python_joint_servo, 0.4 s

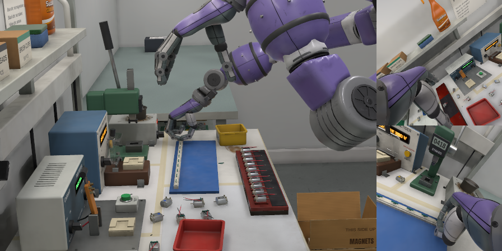R joints 96 56 -96 52 110 -25 -9, 622 -455 16, 4 13 -99, 100 -8 3, 0, tips 18 40 107, 19 53 108, 6 44 75, -10 40 66. L joints 94 42 -21 108 53 -115 31, 534 264 370, 0 0 -100, -100 0 0, 96, tips 15 12 123, 21 -106 124, 4 -106 125, -13 -107 122. Torso joints 405. Base. Camera 491 1248 570, 6 -96 -28, -100 -5 -3
right.servo_j([1.681, 0.981, -1.679, 0.909, 1.921, -0.433, -0.150])
right.gripper.move(0.000)
right.move_thumb(0.018, 0.040, 0.107)
right.move_index(0.019, 0.053, 0.108)
right.move_middle(0.006, 0.044, 0.075)
right.move_ring(-0.010, 0.040, 0.066)
left.servo_j([1.639, 0.740, -0.370, 1.881, 0.926, -2.003, 0.534])
left.gripper.move(0.096)
left.move_thumb(0.015, 0.012, 0.123)
left.move_index(0.021, -0.106, 0.124)
left.move_middle(0.004, -0.106, 0.125)
left.move_ring(-0.013, -0.107, 0.122)
torso.move(0.405)
base.move(0.000, 0.000, 0.000)

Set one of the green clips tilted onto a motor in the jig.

right.servo_j([1.680, 0.980, -1.678, 0.908, 1.922, -0.433, -0.152])
right.move_thumb(0.018, 0.041, 0.105)
right.move_index(0.019, 0.049, 0.107)
right.move_middle(0.006, 0.044, 0.070)
right.move_ring(-0.010, 0.040, 0.062)
